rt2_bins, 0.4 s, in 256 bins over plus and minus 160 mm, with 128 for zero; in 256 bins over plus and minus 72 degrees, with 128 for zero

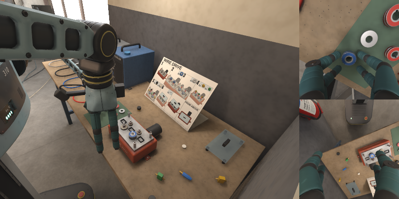R 379 -158 1151, 0 0 -100, 0 100 0, 112, tips 19 -66 131, 19 66 131, -19 66 131, -19 -66 131. L 324 287 851, -1 0 -100, 86 -50 -1, 35, tips 19 25 131, 19 -25 131, -19 -25 131, -19 25 131. Base. Camera 388 -466 1456, 27 76 -58, 95 -29 6

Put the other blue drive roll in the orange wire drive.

0 128 128 128 128 128 128 0 128 128 128 128 128 128 128 128 128 128 128 128 128 129 120 128 128 128 176 128 128 128 128 128 128 128 128 128 128 128 128 128 128 128
